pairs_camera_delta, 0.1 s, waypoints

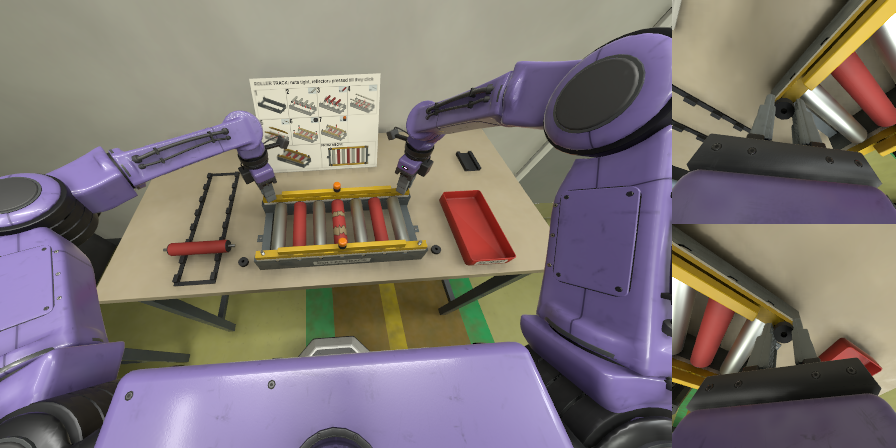R 208 -115 680, 0 54 84, 66 -63 41, 26. L -201 -91 665, 0 54 84, 57 69 -45, 27. Base. Head -4 57. Camera 612, 0 -54 -84

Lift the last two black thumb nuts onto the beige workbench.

R: position x=-1 y=+1 z=+0 rotation rx=+0.0 ry=-3.2 rz=-5.0 grip=-26 | L: position x=+0 y=-1 z=+0 rotation rx=+0.0 ry=-3.2 rz=-5.0 grip=-27 | base forward=+0 left=+0 turn_left=+0.0
